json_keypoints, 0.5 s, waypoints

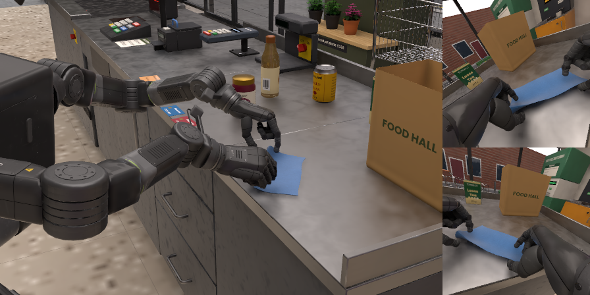R 536 268 24, 15 54 -83, 94 18 29, 17, tips 15 24 124, 15 70 125, 6 42 73, -10 40 64, -21 39 59. L 506 415 25, 33 -19 -92, -94 -19 -30, 18, tips 15 -24 124, 15 -70 125, 7 -44 71, -10 -40 65, -21 -40 56. Camera 828 -712 568, -33 85 -42, 93 35 -2
{"right": {"points": [517.3, 203.1, 123.3, 518.3, 264.5, 18.6, 553.3, 271.4, 29.6], "thumb": [14.8, 24.1, 124.5], "index": [14.8, 70.3, 125.2], "middle": [6.1, 42.4, 72.5], "ring": [-9.9, 40.4, 64.5], "little": [-21.2, 38.7, 58.8]}, "left": {"points": [465.9, 437.4, 135.5, 487.8, 411.0, 19.0, 523.6, 418.4, 30.3], "thumb": [14.6, -23.8, 124.2], "index": [14.8, -70.1, 125.2], "middle": [6.6, -43.9, 70.6], "ring": [-10.0, -40.0, 64.8], "little": [-21.5, -40.1, 56.0]}}

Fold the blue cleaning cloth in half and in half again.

{"right": {"points": [520.9, 204.5, 170.3, 499.2, 261.4, 64.3, 545.1, 270.4, 70.2], "thumb": [14.9, 17.6, 124.7], "index": [15.2, 76.0, 125.5], "middle": [6.1, 43.3, 73.6], "ring": [-9.9, 39.9, 65.8], "little": [-20.9, 38.7, 59.2]}, "left": {"points": [472.3, 438.3, 182.5, 469.6, 406.3, 64.4, 516.0, 415.8, 70.5], "thumb": [14.8, -17.3, 124.1], "index": [14.8, -76.6, 125.3], "middle": [6.6, -43.7, 73.5], "ring": [-10.0, -40.0, 65.6], "little": [-21.6, -40.0, 59.1]}}
